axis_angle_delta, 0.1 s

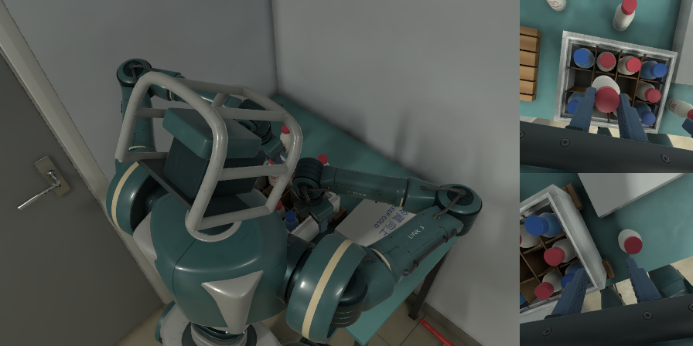R 301 -56 954, 13 -2 -99, -43 -90 -4, 52. L 392 120 1004, 25 -8 -96, -30 -95 0, 29. Base. Camera -251 -338 1883, 51 40 -76, 53 -84 -9

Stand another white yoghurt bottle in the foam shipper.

right position: -0.5 -2.9 -0.3; rotation: -0.01 0.11 -0.99 16.6
left position: -0.3 -0.1 -2.2; rotation: 0.10 0.99 -0.10 0.3; gripper: 0.0
base: 0.0 0.0 0.0
